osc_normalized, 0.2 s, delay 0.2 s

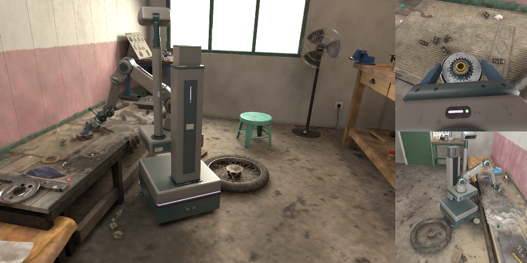R 349 553 48, 17 74 -65, 98 -22 1, 97. Base. Camera -1602 586 750, 85 -39 -35, -40 -91 3

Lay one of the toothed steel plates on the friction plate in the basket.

[0.000, 0.000, -0.023, 0.000, 0.000, 0.000, -0.56, 0.000, 0.000, 0.000]
